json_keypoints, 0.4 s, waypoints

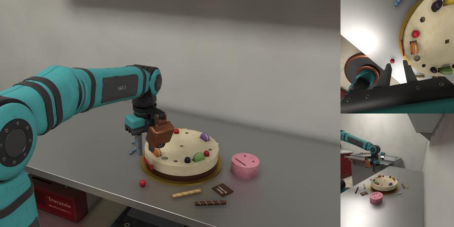R 569 15 912, 0 0 -100, 84 -53 0, 32. Camera -293 -430 1489, 83 35 -43, 39 -92 1
{"arm": {"points": [569.6, 15.4, 1032.1, 547.5, 29.3, 912.1, 591.4, 1.5, 912.0]}}

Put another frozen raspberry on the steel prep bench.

{"arm": {"points": [650.5, 31.1, 1044.4, 628.3, 45.1, 924.5, 672.2, 17.4, 924.3]}}
